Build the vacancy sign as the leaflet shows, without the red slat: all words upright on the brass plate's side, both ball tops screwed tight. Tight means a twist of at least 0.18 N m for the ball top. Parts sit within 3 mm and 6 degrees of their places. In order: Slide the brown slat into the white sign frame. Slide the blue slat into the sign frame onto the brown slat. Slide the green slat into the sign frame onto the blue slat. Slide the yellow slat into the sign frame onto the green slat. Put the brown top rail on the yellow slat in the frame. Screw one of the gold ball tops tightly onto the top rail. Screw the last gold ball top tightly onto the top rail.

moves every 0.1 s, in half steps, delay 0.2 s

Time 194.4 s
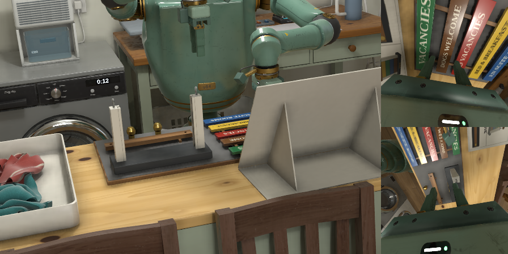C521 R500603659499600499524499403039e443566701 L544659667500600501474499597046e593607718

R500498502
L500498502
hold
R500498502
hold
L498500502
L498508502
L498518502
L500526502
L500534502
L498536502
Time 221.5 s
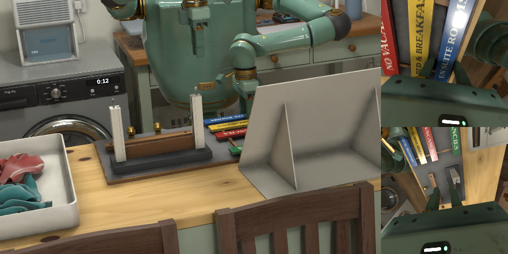C521 R501605659499600499524499403024e442566701 L533672710499600501475499597047e602605723

L500500502500500500460
L500498500500500500460
R500500500 L500498500500500500465
hold
hold
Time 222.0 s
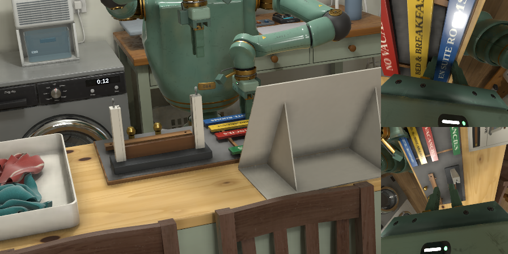C521 R500604659499600499524499403024e442566701 L532672710499600501475499597035e602605723

hold
L500484500
L500468500
L500452496498500498500
L499440490494500498500
L500438472486500497500
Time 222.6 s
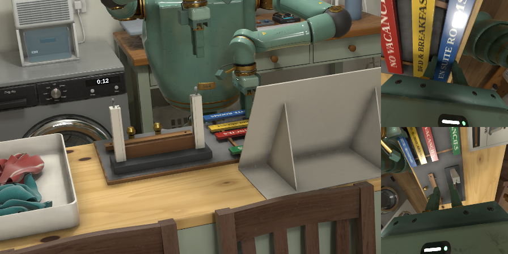C521 R501605659499600499524499403024e442566701 L533667709499600500475500597035e603603722

L500442454479500494500
L501446440473500492500
L503448434467500492500
L503450430465500491500e485476491
L501450430465500491500
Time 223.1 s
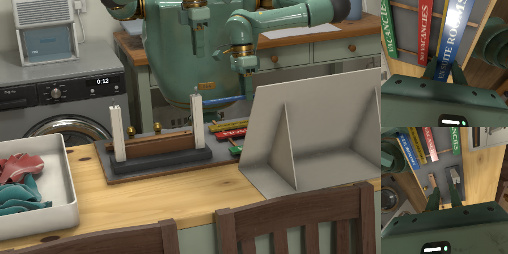C521 R500605659499600499524499403024e442566701 L533652698504598482475518595035e601591719

L499450432465500491500
L499454436467500490500
L496458446465500491500
L495464458465500493500
L494470470465500493500
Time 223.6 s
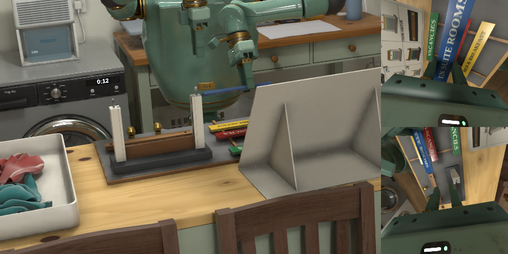C521 R501605659499600499524499403024e442566701 L533639679512587453478549585035e597584717

L490476479467500490500
L489476483467500490500
L489476483465500491500
L491476483465500491500
L491476483467500490500
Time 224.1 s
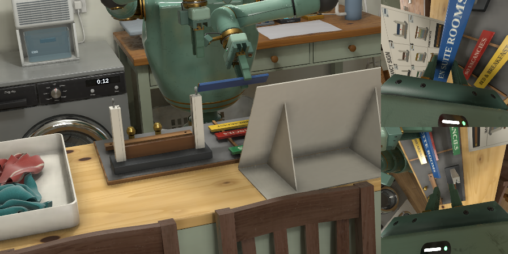C521 R500605659499600499524499403024e442566701 L531632671519567428483574565035e591581715

L489476485467500490500
L489476485467500490500
L489476485467500490500
L489476485467500492500
L485476485467500492500
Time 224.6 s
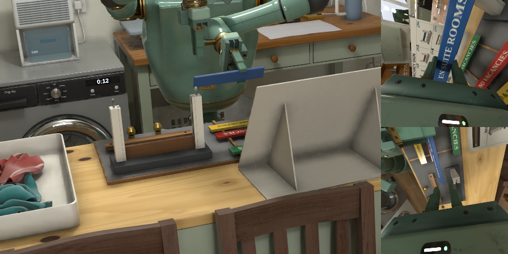C521 R500605659499600499524499403024e442566701 L528625665523540411490592539035e584581712

L479474486467500490500
L469476486469500490500
L461478485473500492500
L461484487480500496500
L469488492486500497500
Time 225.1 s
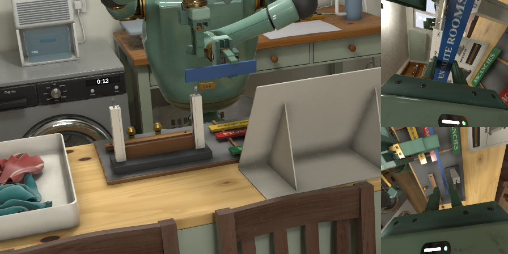C521 R501605659499600499524499403024e442566701 L522618661525510404498599510035e575584710

L484492497492500499500
L494496500
hold
hold
R500510502
R500522502500500500497
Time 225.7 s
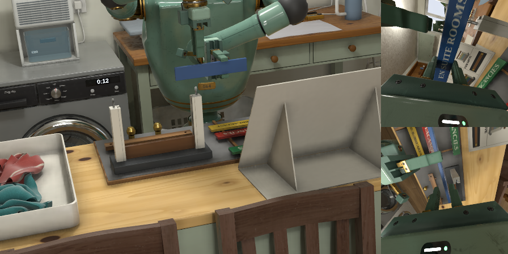C521 R501605659499600499524499403024e442566701 L517616659526501403500600501035e568588709

R498536502
R498544500
R500540500
R500528502
R500514504
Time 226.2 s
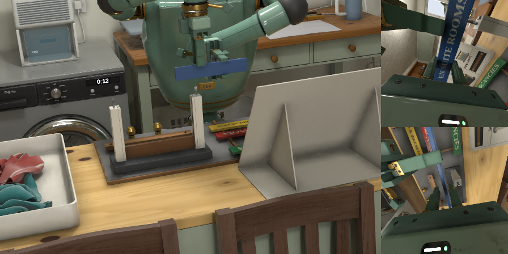C521 R500612659499600499524499403024e441571700 L517616659526501403500600501035e568587709

hold
hold
hold
R500500500
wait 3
R500498502500500500479
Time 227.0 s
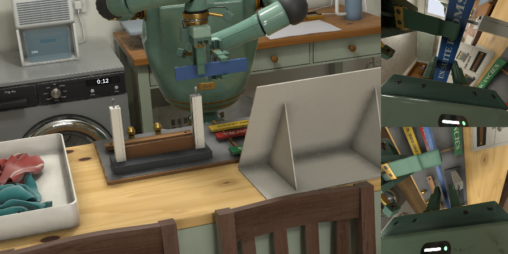C521 R500616659499600499524499403021e440574699 L517616659526501403500600501035e568587709

hold
hold
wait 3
L500498500500500500514
L500498500500500500511
hold
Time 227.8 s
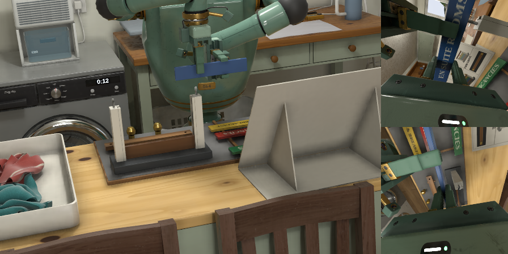C521 R500616659499600499524499403007e440574699 L517616659526501403500600501038e568588709

hold
hold
hold
R501498490 L499500508
R502498476 L497500512
R503500466 L497500516
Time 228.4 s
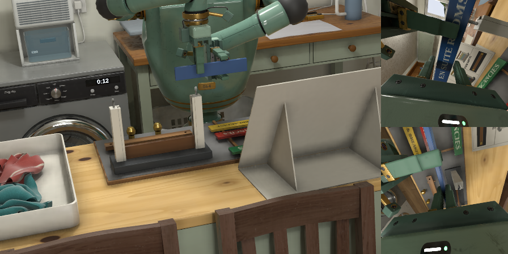C521 R500616659499600499524499403007e440574699 L517616659526501403500600501046e568587709

R497500458 L495500518
R477500462 L496504522502500500500
R455500467 L496506522506502502500e504518502
R440500475 L499508518508500503500e504510502
R434500479 L501512514510500503500e506508502
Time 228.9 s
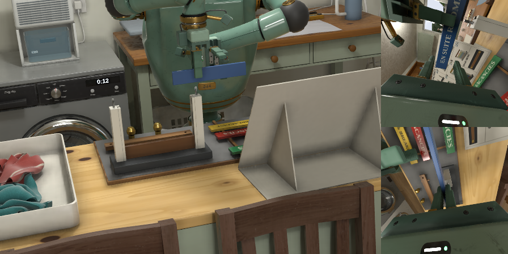C521 R498616649499600499524499403007e446573700 L516617664525503403499600503046e569593709

R430500481 L505516510512500503500
R430500481 L505516508514500503500
R430498481 L505516508514500503500
R431498483 L507516508514500503500
R433500483 L507516508514500505500
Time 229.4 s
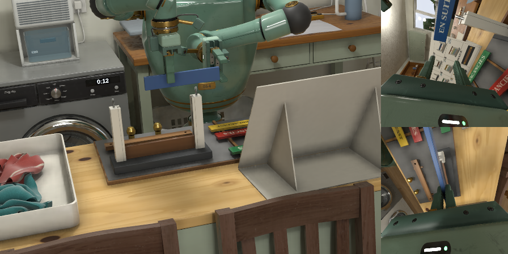C521 R479617643499600499524499403007e436573700 L516621667525514404497599514046e570595710

R439506485 L505514508514500505500
R457518489 L505514508512500503500
R475528494 L504514506512500503500
R490530497 L504510504510500503500
R496524500 L502506504506500502500e502492500
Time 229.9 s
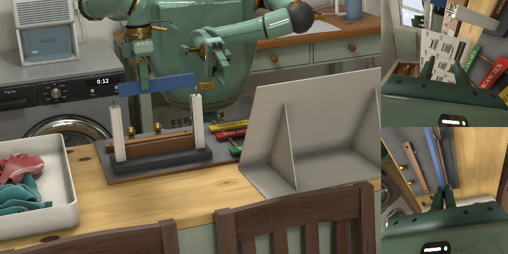C521 R464619639499600499524499403007e427573701 L518626669524527407493596526046e573594710

R500514502
R500504502
hold
hold
hold
R500500502
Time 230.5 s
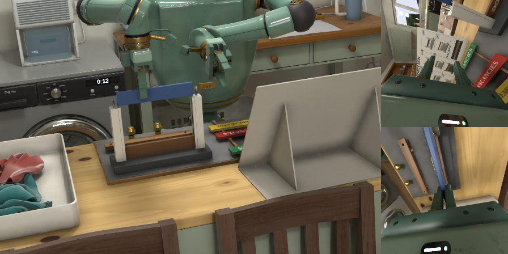C521 R463624639499600499524499403007e426577701 L518627669524531408492595530046e573593710

R500502500e498512500
R500502500e498512500
R500504500e498504502
R500502502
R500502502
hold
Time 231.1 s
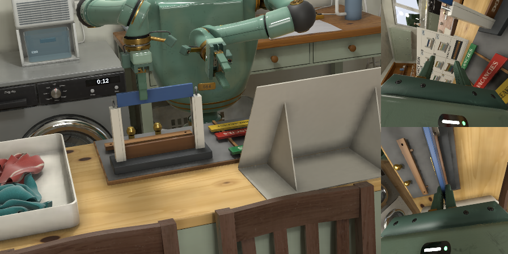C521 R463625639499600499524499403007e425578700 L518627669524531408492595530046e574594710

R500502500
R500504502
R502506502
R500506502
R500504502
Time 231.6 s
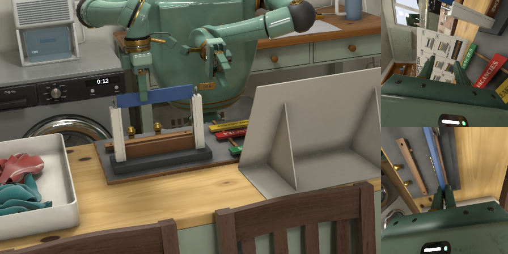C521 R463626639499600499524499403007e425578700 L518627669524531408492595530046e573594710

hold
hold
R502502500 L506502500504500502500
R502506500 L512508497510500503500
R502510502 L520512496518500505500
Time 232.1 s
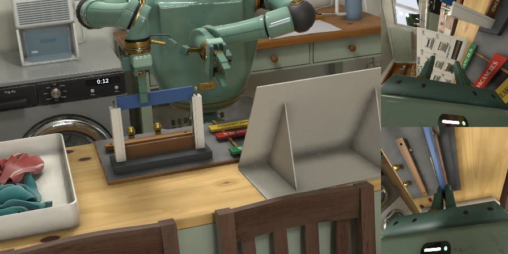C521 R463627639499600499524499403007e425579700 L518627669524532408492595531046e573594710

R500512502 L524514496523500506500
R500516502 L530516496527500508500
R502518502 L534520493531500508500
R502518502 L534520493531500508500
R502518502 L534520495531500510500
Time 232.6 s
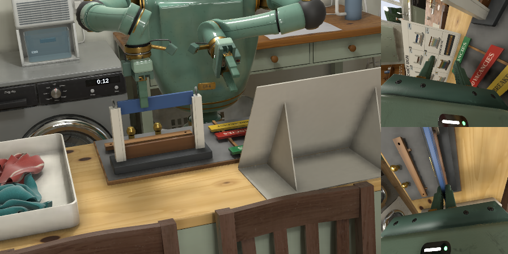C521 R463631639499600499524499403007e425581700 L524631668522551416487586549046e581592711

R500518502 L534522497533500509500
R500518502 L534522495533500508500
R500518502 L534520495531500508500
R500518502 L532518496531500510500
R500518502 L534516495531500510500
